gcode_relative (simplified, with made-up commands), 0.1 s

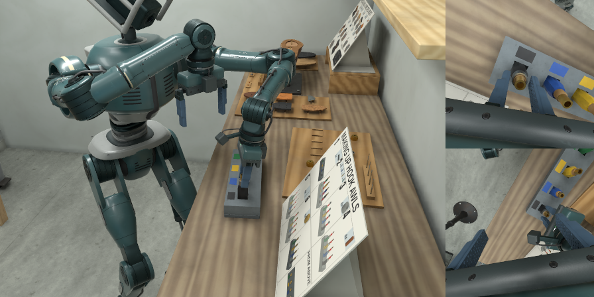R 416 2 1114, 0 0 -100, 0 100 0, 110. L 486 83 919, -8 -12 -99, -85 52 0, 31. Base. Camera 1252 -540 1565, -71 51 -48, 59 80 -2

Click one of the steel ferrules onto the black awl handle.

T2 G91 G1 X0.0 Y0.0 Z0.0 A0.0 B0.0 C0.0 S38.5
